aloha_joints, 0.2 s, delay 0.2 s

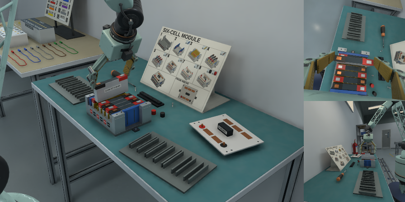R joints 75 17 124 50 40 -117, 345 -562 166, 51 -3 -86, 3 -100 6, 147. Torso joints 10. Camera -680 3 668, 71 -53 -46, -60 -80 0
[1.317, 0.304, 2.159, 0.867, 0.692, -2.050, 0.84, 0.010]

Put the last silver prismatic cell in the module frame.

[1.310, 0.308, 2.163, 0.858, 0.675, -2.045, 0.74, 0.010]
